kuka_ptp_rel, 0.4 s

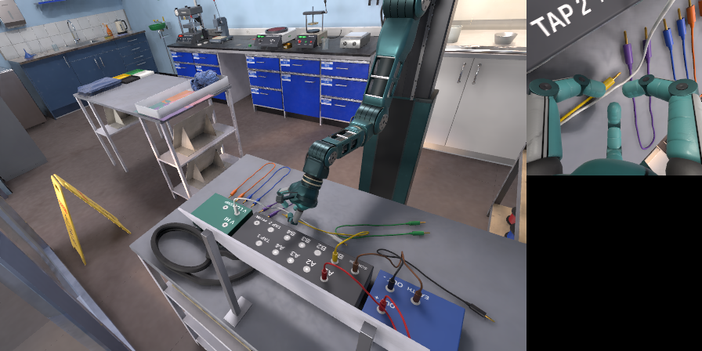R joints 10 15 83 0 -63 129, 524 -151 859, 1 -51 -86, -85 -45 26, 25, tips 0 -21 137, 17 10 136, -18 10 137. Torso joints 759. Base. Camera 1043 224 1503, -59 -54 -60, -59 79 -12

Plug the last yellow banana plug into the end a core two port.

PTP_REL {A1 1.35, A2 -3.10, A3 0.70, A4 4.08, A5 7.80, A6 -4.52}
GRIP(24.9)
